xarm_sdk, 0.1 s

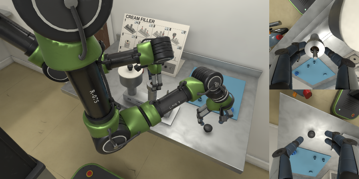R 399 -496 124, 0 0 -100, -41 91 0, 58, tips 0 -38 146, 12 37 146, -12 37 146. L 447 -218 175, 0 0 -100, 75 67 0, 44, tips 0 33 144, 12 -28 146, -12 -27 146. Base. Camera -114 -448 754, 61 35 -71, 47 -88 -4
right.set_servo_cartesian([399.3, -496.4, 123.7, 180.0, 0.1, -155.8])
right.set_gripper_position(392)
right.move_thumb(0.0, -38.4, 145.7)
right.move_index(11.5, 36.8, 146.4)
right.move_middle(-11.5, 37.0, 146.2)
left.set_servo_cartesian([446.6, -218.3, 175.4, 180.0, -0.1, 131.7])
left.set_gripper_position(295)
left.move_thumb(0.0, 33.2, 144.4)
left.move_index(11.5, -28.3, 146.1)
left.move_middle(-11.5, -26.9, 146.0)
base.move(0.0, 0.0, 0.0)

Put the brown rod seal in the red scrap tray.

right.set_servo_cartesian([399.0, -496.2, 123.9, 180.0, 0.1, -155.9])
right.set_gripper_position(394)
right.move_thumb(0.0, -38.4, 145.8)
right.move_index(11.5, 37.1, 146.4)
right.move_middle(-11.5, 36.7, 146.2)
left.set_servo_cartesian([448.3, -218.8, 203.6, 180.0, -0.2, 122.2])
left.set_gripper_position(196)
left.move_thumb(0.0, 17.2, 141.4)
left.move_index(11.5, -16.3, 143.1)
left.move_middle(-11.5, -14.9, 143.0)
base.move(0.2, 0.0, 0.0)
